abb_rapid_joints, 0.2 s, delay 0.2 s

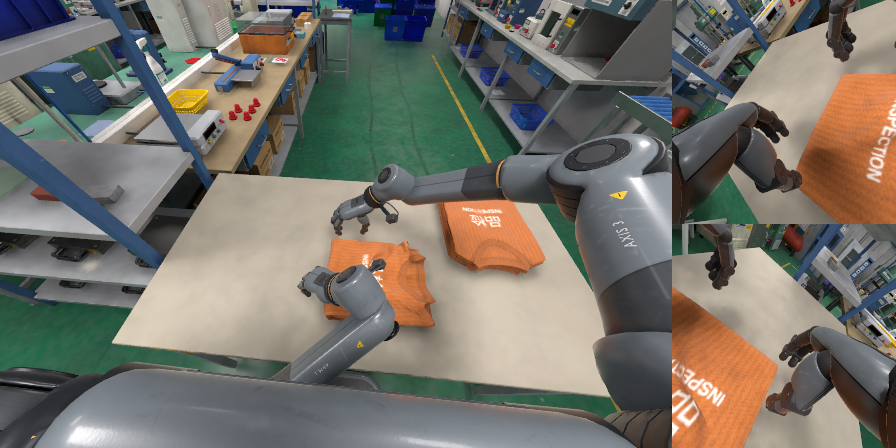R joints 87 40 -120 76 -19 31 92, 552 -5 104, 0 -4 -100, 0 100 -4, 56, tips 17 10 124, 27 83 124, 6 83 124, -16 83 121. L joints -9 1 -56 114 -42 -115 95, 345 51 101, -3 -5 -100, -54 -84 5, 56, tips 17 -10 123, 27 -83 125, 6 -83 124, -16 -83 121. Torso joints 734. Base. Head 5 52. Camera 125 6 682, 61 5 -79, 9 -100 0
T_ROB_R: MoveAbsJ [87.0,39.7,-119.5,75.6,-18.9,31.4,92.5], vmax, fine, tool0;
T_ROB_R: g_MoveTo 55.9;
T_ROB_R: Set_thumb [17.0,10.4,123.6];
T_ROB_R: Set_index [26.8,82.9,124.2];
T_ROB_R: Set_middle [5.6,82.7,124.3];
T_ROB_R: Set_ring [-15.9,83.3,120.8];
T_ROB_L: MoveAbsJ [-8.6,1.5,-56.3,114.2,-42.0,-115.2,95.2], vmax, fine, tool0;
T_ROB_L: g_MoveTo 56.5;
T_ROB_L: Set_thumb [16.6,-10.0,123.3];
T_ROB_L: Set_index [26.8,-82.9,124.7];
T_ROB_L: Set_middle [5.6,-83.1,124.4];
T_ROB_L: Set_ring [-15.8,-82.9,121.1];
Set_torso [733.9];
Set_base [0.0,0.0,0.0];
Set_head [5.0,52.1];

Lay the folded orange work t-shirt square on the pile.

T_ROB_R: MoveAbsJ [87.3,30.7,-121.1,69.4,-18.1,30.7,95.9], vmax, fine, tool0;
T_ROB_R: Set_thumb [17.1,10.4,123.6];
T_ROB_R: Set_index [27.2,83.0,124.3];
T_ROB_R: Set_middle [5.6,82.9,124.3];
T_ROB_R: Set_ring [-16.2,83.7,120.8];
T_ROB_L: MoveAbsJ [-12.2,-3.8,-55.6,108.8,-45.3,-114.8,102.1], vmax, fine, tool0;
T_ROB_L: g_MoveTo 56.4;
T_ROB_L: Set_thumb [16.7,-10.0,123.3];
T_ROB_L: Set_index [26.8,-82.5,124.7];
T_ROB_L: Set_middle [5.6,-83.6,124.3];
T_ROB_L: Set_ring [-15.8,-82.8,121.1];
Set_head [4.9,52.0];
